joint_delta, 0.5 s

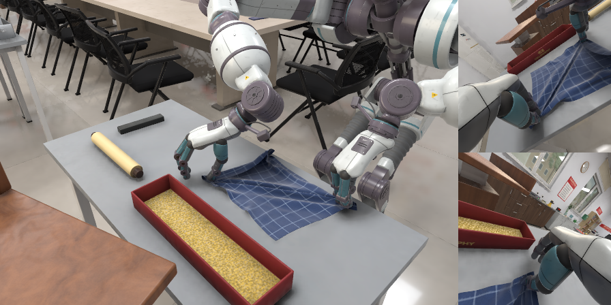R joints 139 18 -118 93 54 -87 119, 876 -47 808, 19 -15 -97, 77 -60 24, 43, tips 22 26 153, 30 89 155, 6 89 154. L joints -42 113 68 128 51 -63 72, 677 261 808, 0 0 -100, -100 0 0, 0, tips 19 -49 154, 29 -63 155, 5 -60 154. Torso joints 280. Base. Camera 1303 581 1363, -54 -64 -55, -76 65 -2

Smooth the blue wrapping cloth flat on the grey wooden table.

R497503496498494502498501t499498500i500500499m500500500 L500501500499501500500500t506468487i499521490m501508496 B500500500
